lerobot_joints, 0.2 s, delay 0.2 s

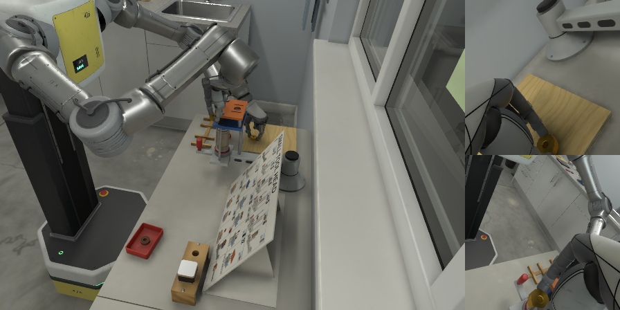R joints 66 45 -40 96 115 -97 -61, 590 -128 308, 0 1 -100, -60 80 1, 11, tips 15 31 134, 17 68 135, 7 48 68, -11 47 60. L joints 46 49 -69 95 33 -46 52, 690 202 30, 0 0 -100, -94 34 0, 11, tips 15 -30 134, 17 -68 135, 7 -48 68, -11 -46 60. Torso joints 727. Base. Camera 779 -954 816, -12 78 -61, 98 19 5
{"right_j1.pos": 66.1, "right_j2.pos": 45.4, "right_j3.pos": -40.3, "right_j4.pos": 95.9, "right_j5.pos": 114.8, "right_j6.pos": -97.3, "right_j7.pos": -60.9, "right_grip.pos": 11, "right_thumb_x.pos": 15.3, "right_thumb_y.pos": 30.8, "right_thumb_z.pos": 133.9, "right_index_x.pos": 16.5, "right_index_y.pos": 68.3, "right_index_z.pos": 135.1, "right_middle_x.pos": 7.2, "right_middle_y.pos": 48.3, "right_middle_z.pos": 67.9, "right_ring_x.pos": -10.7, "right_ring_y.pos": 46.8, "right_ring_z.pos": 60.4, "left_j1.pos": 45.7, "left_j2.pos": 48.7, "left_j3.pos": -69.5, "left_j4.pos": 95.0, "left_j5.pos": 32.8, "left_j6.pos": -45.8, "left_j7.pos": 51.8, "left_grip.pos": 11, "left_thumb_x.pos": 15.3, "left_thumb_y.pos": -30.4, "left_thumb_z.pos": 134.0, "left_index_x.pos": 17.0, "left_index_y.pos": -67.9, "left_index_z.pos": 135.4, "left_middle_x.pos": 7.2, "left_middle_y.pos": -48.1, "left_middle_z.pos": 68.5, "left_ring_x.pos": -11.0, "left_ring_y.pos": -46.0, "left_ring_z.pos": 60.3, "t1.pos": 727.5, "forward.pos": 0.0, "left.pos": 0.0, "turn_left.pos": 0.0}

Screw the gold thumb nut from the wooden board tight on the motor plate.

{"right_j1.pos": 74.4, "right_j2.pos": 38.9, "right_j3.pos": -46.7, "right_j4.pos": 87.5, "right_j5.pos": 119.1, "right_j6.pos": -103.9, "right_j7.pos": -74.0, "right_grip.pos": 0, "right_thumb_x.pos": 14.3, "right_thumb_y.pos": 44.8, "right_thumb_z.pos": 129.9, "right_index_x.pos": 18.4, "right_index_y.pos": 55.1, "right_index_z.pos": 130.8, "right_middle_x.pos": 7.1, "right_middle_y.pos": 48.1, "right_middle_z.pos": 67.9, "right_ring_x.pos": -10.7, "right_ring_y.pos": 46.9, "right_ring_z.pos": 60.4, "left_j1.pos": 45.6, "left_j2.pos": 48.7, "left_j3.pos": -69.5, "left_j4.pos": 95.0, "left_j5.pos": 32.7, "left_j6.pos": -45.7, "left_j7.pos": 51.8, "left_grip.pos": 0, "left_thumb_x.pos": 16.1, "left_thumb_y.pos": -44.8, "left_thumb_z.pos": 130.1, "left_index_x.pos": 18.1, "left_index_y.pos": -53.7, "left_index_z.pos": 131.2, "left_middle_x.pos": 7.1, "left_middle_y.pos": -48.2, "left_middle_z.pos": 68.2, "left_ring_x.pos": -11.0, "left_ring_y.pos": -47.0, "left_ring_z.pos": 60.4, "t1.pos": 728.5, "forward.pos": 0.0, "left.pos": 0.0, "turn_left.pos": 0.0}
